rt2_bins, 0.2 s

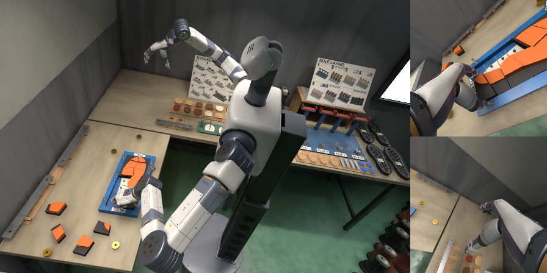R 538 -317 432, 0 0 -100, 100 0 0, 96, tips 15 -12 123, 21 106 124, 4 106 125, -13 107 122, -28 104 102. L 446 237 41, 1 0 -100, -99 -15 -1, 57, tips 15 -10 124, 24 -84 125, 5 -79 125, -10 -43 56, -22 -42 51. Camera 127 777 1066, 6 -73 -68, -96 -24 16

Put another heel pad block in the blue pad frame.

0 128 128 128 128 128 128 0 128 128 128 128 128 128 128 128 128 128 128 128 128 128 128 128 128 128 128 128 128 140 126 142 130 128 123 129 128 120 130 128 128 128 128 128 128
